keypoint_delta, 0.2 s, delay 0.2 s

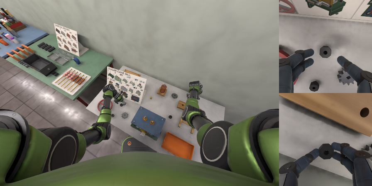R 540 891 461, 0 100 0, -100 0 -4, 24, tips 0 -20 145, 12 21 146, -12 20 147. L -192 897 395, 0 100 0, 92 0 -39, 50, tips 0 34 146, 12 -33 146, -12 -33 147. Base. Head 0 60. Camera 954, 0 87 50, 100 0 0

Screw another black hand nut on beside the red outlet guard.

R500500500485500500514500501t500511497i500489496m500489496 L501534499505499498496499502t500500500i500500500m500500500 B500500500 E500500
